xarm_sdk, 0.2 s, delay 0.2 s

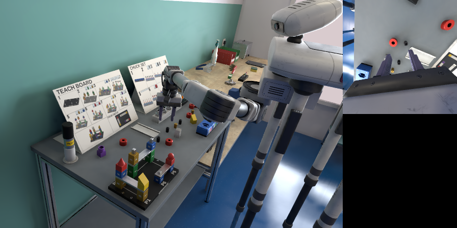R 605 58 1028, 0 1 -100, 90 44 0, 46. Base. Camera 292 1009 1579, 26 -85 -47, -93 -35 12
arm.set_servo_cartesian([604.7, 57.9, 1027.9, 179.7, -0.3, 116.3])
arm.set_gripper_position(355)
base.move(0.0, 0.0, 0.0)

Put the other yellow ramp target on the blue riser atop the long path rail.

arm.set_servo_cartesian([594.3, -66.5, 1015.8, 179.7, 0.3, 128.0])
